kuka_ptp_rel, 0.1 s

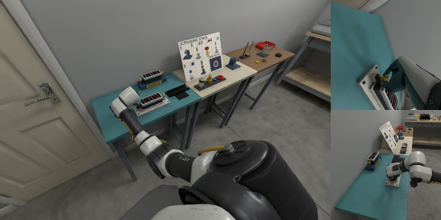R joints 31 0 74 -23 -65 -12, 613 -317 71, 4 -49 -87, 100 8 0, 3, tips 15 34 124, 16 58 125, 6 45 63, -10 43 56, -22 42 51. Torso joints 430. Base. Head -41 47. Camera 54 -56 653, 51 -45 -73, -66 -75 0

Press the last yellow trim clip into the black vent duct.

PTP_REL {A1 -0.90, A2 0.08, A3 0.71, A4 0.23, A5 1.34, A6 0.41}
GRIP(0.0)
